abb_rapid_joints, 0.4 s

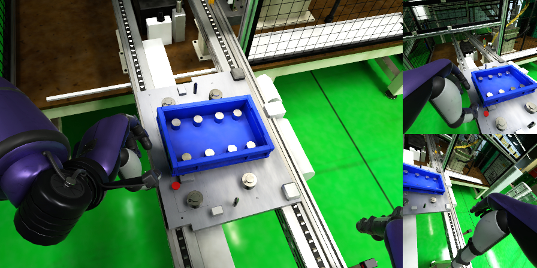R joints 6 117 9 133 87 -54 54, 596 -490 282, 0 0 -100, 100 0 0, 168, tips 26 -18 216, 37 182 218, 7 183 219, -22 184 213, -49 181 180. L joints 91 13 -90 122 43 -115 155, 661 -21 148, 37 -31 -87, -69 -72 -3, 30, tips 27 -40 206, 29 -118 198, 11 -76 130, -17 -70 116, -37 -68 105. Torso joints 403. Camera 382 -254 864, 48 20 -85, 48 -88 7
T_ROB_R: MoveAbsJ [6.1,116.7,8.8,133.0,86.5,-54.0,54.4], vmax, fine, tool0;
T_ROB_R: g_MoveTo 168.0;
T_ROB_R: Set_thumb [26.2,-18.4,216.2];
T_ROB_R: Set_index [36.9,182.4,218.3];
T_ROB_R: Set_middle [6.9,183.1,219.3];
T_ROB_R: Set_ring [-21.9,183.8,212.8];
T_ROB_R: Set_little [-49.1,180.7,180.0];
T_ROB_L: MoveAbsJ [90.6,12.7,-90.4,122.2,43.4,-115.0,154.9], vmax, fine, tool0;
T_ROB_L: g_MoveTo 30.3;
T_ROB_L: Set_thumb [27.3,-40.4,205.7];
T_ROB_L: Set_index [28.7,-117.8,197.9];
T_ROB_L: Set_middle [10.7,-76.0,129.9];
T_ROB_L: Set_ring [-17.4,-70.2,116.1];
T_ROB_L: Set_little [-37.4,-68.1,104.8];
Set_torso [402.7];

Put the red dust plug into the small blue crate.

T_ROB_R: MoveAbsJ [5.9,116.5,8.7,133.1,86.1,-53.8,54.6], vmax, fine, tool0;
T_ROB_L: MoveAbsJ [85.5,8.1,-94.1,118.0,38.5,-116.0,163.6], vmax, fine, tool0;
T_ROB_L: g_MoveTo 21.9;
T_ROB_L: Set_thumb [28.0,-43.5,201.0];
T_ROB_L: Set_index [29.0,-113.9,197.9];
T_ROB_L: Set_middle [10.7,-76.8,129.7];
T_ROB_L: Set_ring [-17.4,-70.1,114.9];
T_ROB_L: Set_little [-36.4,-68.1,104.8];
Set_torso [406.2];
